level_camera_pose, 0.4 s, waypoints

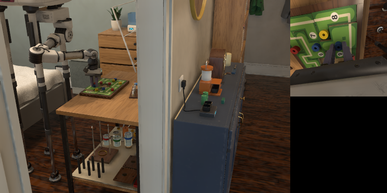R -364 791 2134, 0 100 0, -97 0 25, 21. Base. Camera 820, -1 38 92, 100 1 0
R409698784500600500403500525021 B500500500

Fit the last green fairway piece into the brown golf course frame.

R409699784500600500403500525000
